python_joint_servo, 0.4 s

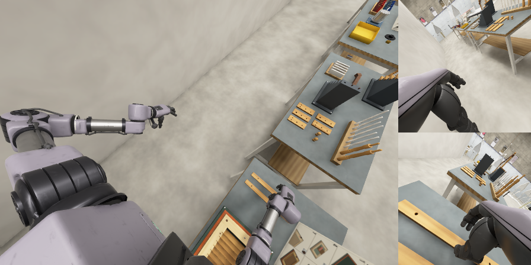R joints 12 6 59 8 -33 -2, 527 -329 35, 2 0 -100, 100 -4 2, 40, tips 15 19 124, 23 74 125, 5 74 125, -11 40 66, -27 37 59. L joints -44 71 122 14 -35 59, 361 437 260, 0 0 -100, -100 0 0, 96, tips 15 12 123, 26 -105 124, 5 -106 125, -16 -106 122, -40 -102 103. Torso joints 743. Base. Camera 204 40 954, 30 27 -92, 67 -74 0
right.servo_j([0.211, 0.103, 1.023, 0.131, -0.575, -0.034])
right.gripper.move(0.040)
right.move_thumb(0.015, 0.019, 0.124)
right.move_index(0.023, 0.074, 0.125)
right.move_middle(0.005, 0.074, 0.125)
right.move_ring(-0.011, 0.040, 0.066)
right.move_little(-0.027, 0.037, 0.059)
left.servo_j([-0.773, 1.239, 2.121, 0.251, -0.615, 1.028])
left.gripper.move(0.096)
left.move_thumb(0.015, 0.012, 0.123)
left.move_index(0.026, -0.105, 0.124)
left.move_middle(0.005, -0.106, 0.125)
left.move_ring(-0.016, -0.106, 0.122)
left.move_little(-0.040, -0.102, 0.103)
torso.move(0.743)
base.move(0.000, 0.000, 0.000)

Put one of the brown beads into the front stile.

right.servo_j([0.298, 0.096, 0.776, 0.170, -0.415, -0.090])
